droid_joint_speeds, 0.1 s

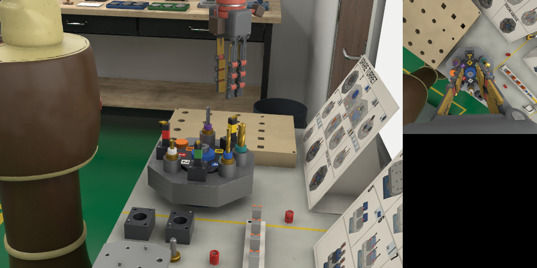R joints 41 16 33 87 0 43 116, 470 -381 206, 0 0 -100, 38 -92 1, 35. Torso joints 388. Base. Camera 119 -1421 572, 25 88 -41, 97 -26 2

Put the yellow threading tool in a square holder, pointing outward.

[0.28, -0.18, 0.06, 0.20, 0.01, -0.09, -0.29, 0.46, 0.000, 0.000, 0.000, 0.00]
